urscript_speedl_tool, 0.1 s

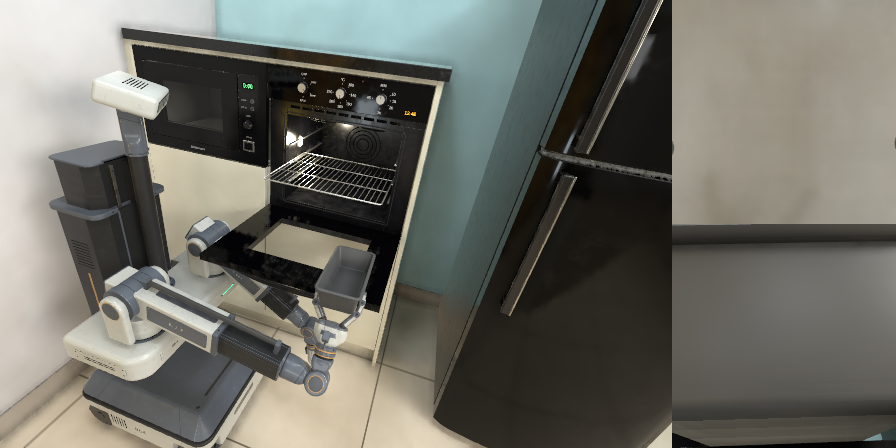R 78 593 710, 18 -80 57, 95 0 -31, 106, tips 0 -62 146, 12 63 148, -12 60 148. L 57 1217 921, 22 97 -7, -30 0 -95, 126, tips 0 75 145, 12 -74 147, -12 -74 147. Camera 1422, 5 47 88, 99 -11 0

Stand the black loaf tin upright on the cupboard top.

speedl(in_tool([-0.001, 0.000, 0.000, 0.00, 0.00, 0.00]), a=5) # right
rq_move(22) # right
set_thumb([0.000, 0.000, 0.000]) # right
set_index([0.000, 0.000, 0.000]) # right
set_middle([0.000, 0.000, 0.000]) # right
speedl(in_tool([0.000, -0.001, 0.000, 0.00, 0.00, 0.00]), a=5) # left
rq_move(0) # left
set_thumb([0.000, 0.000, 0.000]) # left
set_index([0.000, 0.000, 0.000]) # left
set_middle([0.000, 0.000, 0.000]) # left
